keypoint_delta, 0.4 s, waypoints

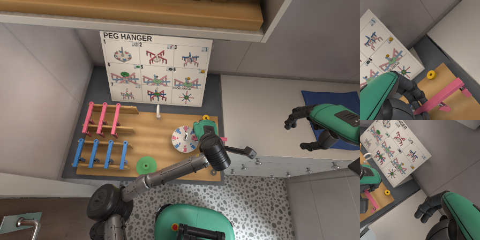R 315 399 140, 1 100 -1, -33 2 94, 40, tips 15 19 124, 23 74 125, 7 74 125, -10 41 66, -22 39 60. L 125 622 198, -5 100 0, -7 0 -100, 7, tips 15 -36 124, 23 -58 125, 5 -58 125, -10 -43 56, -22 -42 51. Base. Camera 747, 5 92 40, 100 -6 0

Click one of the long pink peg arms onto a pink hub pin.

R500500500498500504501500495t500500500i500499500m500500500r500500500l500500500 L499508500503500506502500493t502481493i498510496m500509496r500500500l500500500
